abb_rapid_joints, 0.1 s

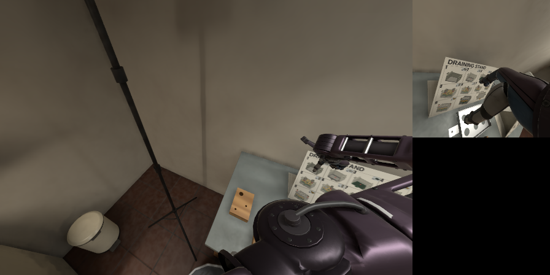R joints 59 125 -100 109 -132 64 -61, 82 -645 344, -5 -10 -99, -37 -92 11, 72, tips 13 -3 104, 19 80 107, 5 82 105, -8 34 55, -18 33 49. Torso joints 934. Base. Head -38 42. Camera 114 -56 812, 59 -46 -67, -62 -79 0
MoveAbsJ [59.0,125.3,-99.6,108.8,-132.4,64.3,-61.3], vmax, fine, tool0;
g_MoveTo 71.9;
Set_thumb [13.0,-3.5,104.3];
Set_index [19.4,80.4,106.8];
Set_middle [5.3,81.7,104.9];
Set_ring [-8.0,33.7,55.1];
Set_little [-18.2,32.9,49.5];
Set_torso [934.3];
Set_base [0.0,0.0,0.0];
Set_head [-38.1,42.0];

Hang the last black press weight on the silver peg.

MoveAbsJ [58.0,122.8,-99.6,109.7,-129.3,69.4,-52.6], vmax, fine, tool0;
Set_thumb [13.0,-3.6,104.0];
Set_index [19.7,84.0,105.0];
Set_middle [5.3,81.5,104.9];
Set_ring [-8.0,33.7,55.2];
Set_little [-18.1,33.1,48.8];
Set_head [-38.0,42.0];
